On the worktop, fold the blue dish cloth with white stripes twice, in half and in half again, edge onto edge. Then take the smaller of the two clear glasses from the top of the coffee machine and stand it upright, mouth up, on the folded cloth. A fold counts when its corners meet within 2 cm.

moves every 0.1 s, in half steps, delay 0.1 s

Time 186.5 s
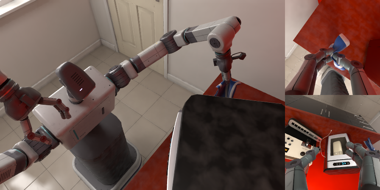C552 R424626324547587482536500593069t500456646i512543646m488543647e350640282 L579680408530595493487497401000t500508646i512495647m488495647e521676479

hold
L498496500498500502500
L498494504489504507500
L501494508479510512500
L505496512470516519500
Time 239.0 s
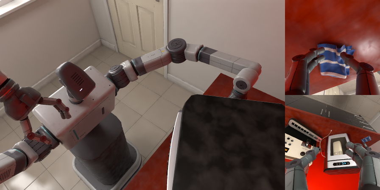C552 R424626324547586482536500593069t500456646i512543646m488543647e349640282 L592727394500600500405500470039t500529646i512472647m488473647e528680464

L498520500
L498518500
L496518500
L496518500
hold
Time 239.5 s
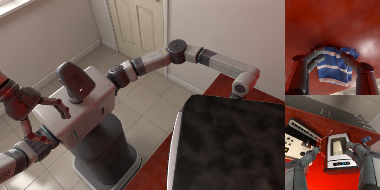C552 R424626324547587482536500593069t500456646i512543646m488543647e349640282 L592733395500600500405500470039t500529646i512472647m488473647e528682464

L498502500
hold
hold
L496500498t500503500i500498500m500497500
L492500499t500510500i500492500m500490500
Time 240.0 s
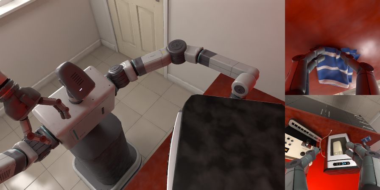C552 R424626324547586482536500593069t500456646i512543646m488543647e349640282 L592734394500600500405500470039t500528645i512472647m488473647e528682464

L490500499t500518500i500487500m500483499
L490500499t500523499i500484500m500478499
L492500499t500520499m500479499
L492498499t500514499i500491500m500483499
Lt500505500m500487499
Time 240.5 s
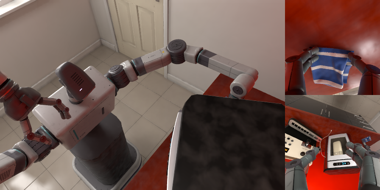C552 R424626323547587482536500593069t500456646i512543646m488543647e349640282 L590734394501600500405501470081t500552645i512456647m488452646e528682465

L494498499t500494500i500497499
L494498499500500498500t500492501m500498500
Lm500501500
Li500501500m500504501
Lt500494500i500506500m500508501
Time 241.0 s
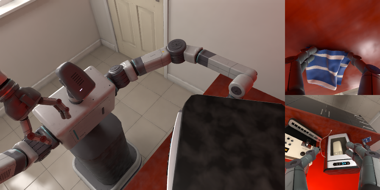C552 R424626324547587482536500593069t500456646i512543646m488543647e349640282 L589734394502600500405502470083t500548645i512452646m488445645e528683466

Lt500484499i500515500m500517501
Lt500475496i500522498m500524500
hold
Lt500486497i500515498m500517498
Lt500494500i500509500m500511499
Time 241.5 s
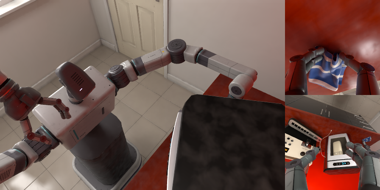C552 R424626324547586482536500593069t500456646i512543646m488543647e349640282 L589734394502600500405502470036t500524642i512473644m488468646e528682466

Lt500499502m500506500
Li500502501
Li500501501
Lt500501501m500501501
Lt500502501i500500501m500500501
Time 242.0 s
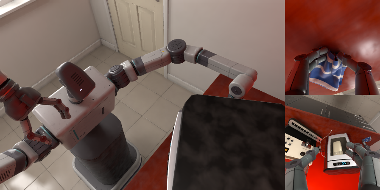C552 R424626324547587482536500593069t500456646i512543646m488543647e349640282 L589734394501600500405501470027t500521644i512480645m488475645e528683466

L498490500
L496474500
L496460502
L496454504e499480492
L493454513498498500500t500504501i500495501
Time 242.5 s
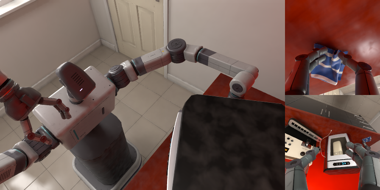C552 R424626323547587482536500593069t500456646i512543646m488543647e349640282 L589729394501600500405501470028t500523645i512480646m488475646e528681466

L487458531492496497500t500509501i500489501m500494501
L482468548486494495500t500514500i500485500m500489500
L479474558484492495500t500517500i500483500m500484500
L477476558484490495500t500516500i500484500m500484500
L477478560483490493500
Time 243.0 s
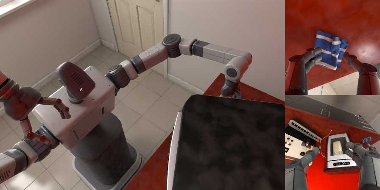C552 R424626324547587482536500593069t500456646i512543646m488543647e349640282 L586721404505599490406501465060t500539645i512463647m488462647e523682477

L479480556485492493500
L479482552486492495500m500498500
L481486538488494497500
L490492519
hold
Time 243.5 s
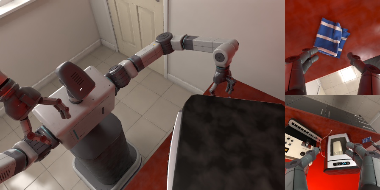C552 R424626324547587482536500593069t500456646i512543646m488543647e349640282 L581717417511597478409500459075t500547645i512455647m488454647e514690494

hold
hold
L508502477508510501500t500495500i500505500m500505500
L522508454516520505500t500489500i500510500m500510500
L532516435521526506500t500488500i500511500m500512500
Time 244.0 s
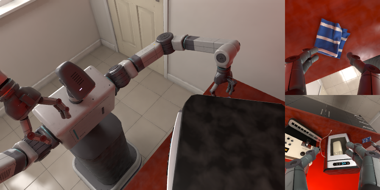C552 R424625324547586482536500593069t500456646i512543646m488543647e349640282 L583717414509598481407501463070t500544646i512457647m488457647e515689492

L538518430520528504500t500488500i500512500m500512500e547456399
L536514432520526504500t500488500i500512500m500512500
L531508441518524502500t500496499i500504499m500503499
L518514458514518503500t500487497i500510498m500510498
L508518477508510501500t500497500i500504500m500504500
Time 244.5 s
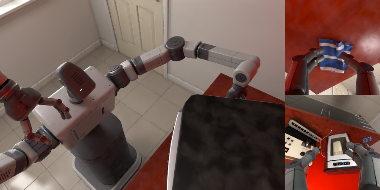C552 R424626323547587482536500593069t500456646i512543646m488543647e349640282 L592722397501600498401500486040t500528645i512472647m488471646e527679468

L501518492t500493499i500506499m500506499
L498518498500500498500t500503502i500499501m500500501
L496520500t500503501
L496520500
L496518498m500499500
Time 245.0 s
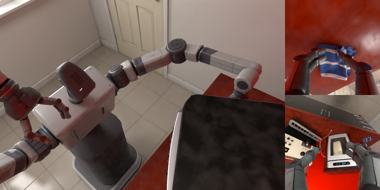C552 R424626324547586482536500593069t500456646i512543646m488543647e349640282 L593728395500600500401500488032t500525645i512475647m488476647e528680463

L496518500
L496518500
L498518502
L498510502
hold
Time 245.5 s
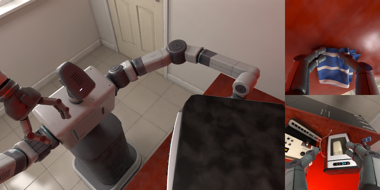C552 R424626324547587482536500593069t500456646i512543646m488543647e349640282 L593734395501600500401501488033t500526645i512475647m488475646e528682464

hold
hold
L496502500t500507501i500494500m500493501
L492502499t500512500i500491499m500489500
L490502499t500513500m500488500
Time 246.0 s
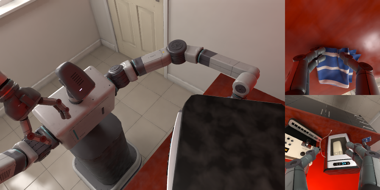C552 R424626323547587482536500593069t500456646i512543646m488543647e349640282 L593734395500600500401500488038t500527645i512472647m488473646e528682464

L490502501t500511500i500496500m500489500
L492500501t500509500
L492500501
Lt500503501m500496501
L496500502t500494500i500504499m500503500
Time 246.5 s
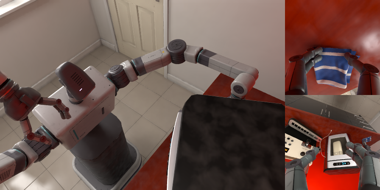C552 R424626323547587482536500593069t500456646i512543646m488543647e349640282 L591734395501600500401501488056t500539645i512466647m488465646e528682465

L496500502t500487499i500509499m500509500
Lt500483497i500512498m500513499
L496500500500500500500
Lt500492499i500507499m500508499
Li500505500m500505500
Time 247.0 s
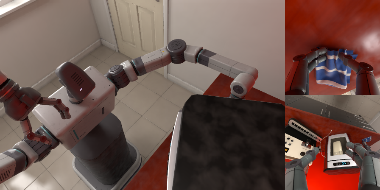C552 R424626324547587482536500593069t500456646i512543646m488543647e349640282 L591734395501600500401501488028t500522643i512478645m488476645e528683466

Li500503500
Lt500503501i500497501m500499501
Lt500509502i500491501m500492501
Lt500512503i500488502m500490502
Lt500511502m500489502
